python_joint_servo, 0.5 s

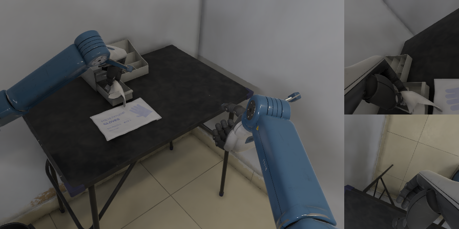R joints 62 27 -71 80 -105 55 -28, 868 41 71, 32 90 -29, 0 -31 -95, 36, tips 15 24 176, 30 84 178, 6 79 178, -17 82 173, -39 88 155. L joints 16 31 -11 117 -7 -101 43, 686 458 73, 3 24 -97, -79 -59 -17, 0, tips 5 -57 174, 25 -65 176, 9 -64 89, -14 -61 79, -32 -60 72. Torso joints 331. Camera 264 -392 683, 49 59 -64, 78 -63 2
right.servo_j([1.076, 0.477, -1.244, 1.403, -1.827, 0.967, -0.494])
right.gripper.move(0.036)
right.move_thumb(0.015, 0.024, 0.176)
right.move_index(0.030, 0.084, 0.178)
right.move_middle(0.006, 0.079, 0.178)
right.move_ring(-0.017, 0.082, 0.173)
right.move_little(-0.039, 0.088, 0.155)
left.servo_j([0.271, 0.546, -0.189, 2.047, -0.124, -1.755, 0.753])
left.gripper.move(0.000)
left.move_thumb(0.005, -0.057, 0.174)
left.move_index(0.025, -0.065, 0.176)
left.move_middle(0.009, -0.064, 0.089)
left.move_ring(-0.014, -0.061, 0.079)
left.move_little(-0.032, -0.060, 0.072)
torso.move(0.331)

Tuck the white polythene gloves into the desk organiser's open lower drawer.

left.servo_j([0.269, 0.545, -0.202, 2.040, -0.150, -1.755, 0.762])
left.move_thumb(0.023, -0.073, 0.171)
left.move_index(0.027, -0.053, 0.171)
left.move_middle(0.009, -0.064, 0.088)
left.move_ring(-0.014, -0.062, 0.078)
left.move_little(-0.031, -0.060, 0.071)
